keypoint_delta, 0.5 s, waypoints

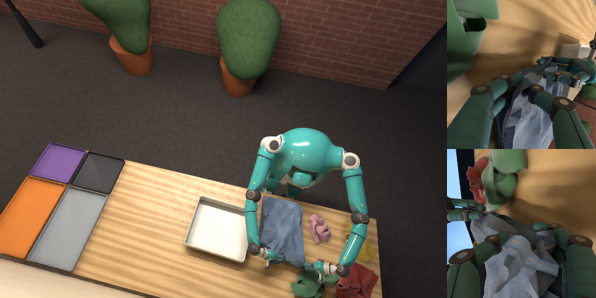R 433 1612 127, 78 60 -20, -61 79 -4, 34, tips 0 -26 145, 12 25 147, -12 25 147. L 545 1581 97, -69 71 14, -68 -71 19, 0, tips 0 8 146, 12 -5 146, -12 -8 147. Base. Camera 2483, 5 87 48, 100 -5 0

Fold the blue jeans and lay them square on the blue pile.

R497498501489513499509487500t500509500i500491500m500491500 L500500500t500472482i500520489m500523488 B500500500
